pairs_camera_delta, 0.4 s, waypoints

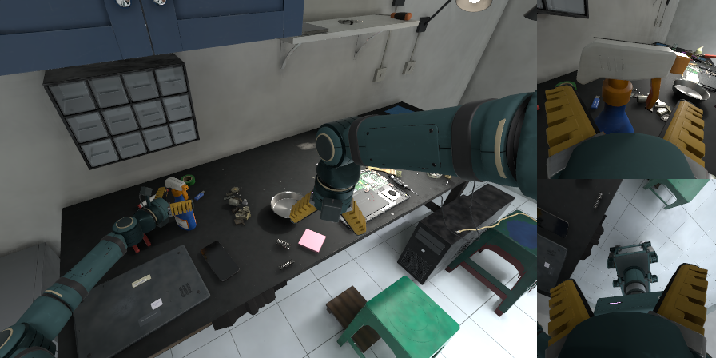R 118 92 535, 0 77 64, 97 16 -19, 87. L -307 59 897, 51 -48 71, 86 33 -40, 87. Camera 1537, 0 -77 -64

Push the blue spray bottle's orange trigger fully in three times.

R: position x=+0 y=+0 z=+0 | L: position x=+7 y=-6 z=+9 rotation rx=+0.0 ry=-0.2 rz=-0.1 grip=-40
